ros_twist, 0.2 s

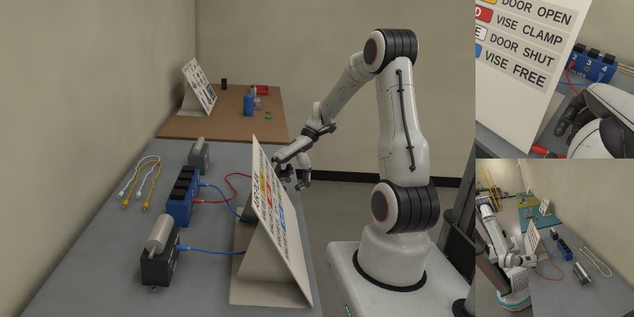R 238 -372 909, -6 37 -93, 100 8 -4, 14, tips 24 41 155, 25 92 156, 9 61 105, -14 57 94, -30 56 85. Base. Camera 479 699 1509, -5 -91 -41, -100 4 3

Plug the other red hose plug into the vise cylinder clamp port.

twist: {linear: {x: -0.017, y: 0.030, z: -0.088}, angular: {x: -0.02, y: -0.14, z: 0.20}}
gripper: {position: 0.014}
thumb: {thumb_x: 0.000, thumb_y: 0.000, thumb_z: 0.000}
index: {index_x: 0.000, index_y: 0.000, index_z: 0.000}
middle: {middle_x: 0.000, middle_y: 0.000, middle_z: 0.000}
ring: {ring_x: 0.000, ring_y: 0.000, ring_z: 0.000}
little: {little_x: 0.000, little_y: 0.000, little_z: 0.000}
cmd_vel: {linear: {x: 0.000, y: 0.000}, angular: {z: 0.00}}
